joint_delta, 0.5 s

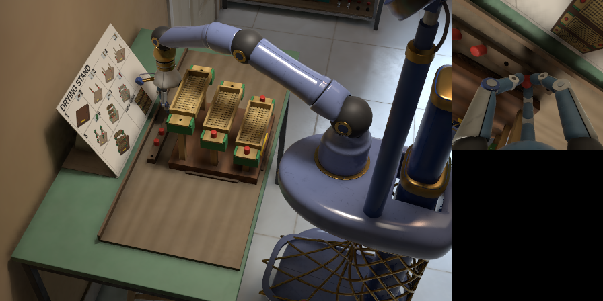R joints 10 66 -6 49 13 72 65, 656 -99 61, -8 15 -99, 12 -98 -16, 13, tips 0 -15 146, 11 6 146, -12 8 147. Torso joints 528. Base. Camera -33 1188 1420, 24 -63 -74, -93 -36 0

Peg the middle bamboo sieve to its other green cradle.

R488455471396509637637488t500511495i488493493m514490491 B500500500
